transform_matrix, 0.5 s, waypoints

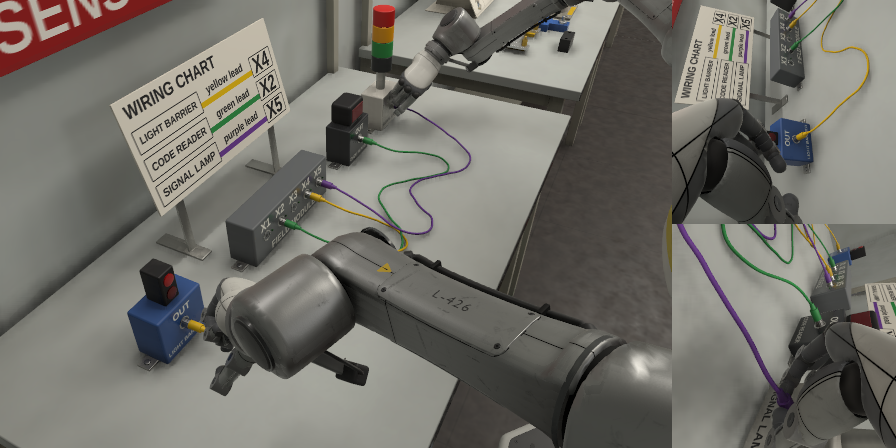R 692 -467 43, 54 -5 -84, 8 100 0, 0, tips 18 40 121, 22 62 122, 7 49 68, -11 47 60. L 616 464 193, 45 21 -87, -42 91 0, 12, tips 16 -31 122, 18 -71 124, 7 -47 80, -11 -44 71. Camera 336 809 731, 30 -72 -62, -93 -38 0
right matrix: -0.837 0.081 0.542 0.692 0.066 0.997 -0.048 -0.467 -0.544 -0.005 -0.839 0.043; gripper: 0.000; thumb: 0.018 0.040 0.121; index: 0.022 0.062 0.122; middle: 0.007 0.049 0.068; ring: -0.011 0.047 0.060
left matrix: -0.789 -0.419 0.450 0.616 -0.362 0.908 0.210 0.464 -0.496 0.003 -0.868 0.193; gripper: 0.012; thumb: 0.016 -0.031 0.122; index: 0.018 -0.071 0.124; middle: 0.007 -0.047 0.080; ring: -0.011 -0.044 0.071

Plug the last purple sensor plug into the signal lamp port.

right matrix: -0.837 0.081 0.542 0.693 0.066 0.997 -0.047 -0.467 -0.544 -0.004 -0.839 0.043; thumb: 0.020 0.058 0.114; index: 0.022 0.045 0.113; ring: -0.011 0.046 0.060
left matrix: -0.790 -0.419 0.448 0.617 -0.363 0.908 0.209 0.464 -0.495 0.003 -0.869 0.192; thumb: 0.017 -0.031 0.122
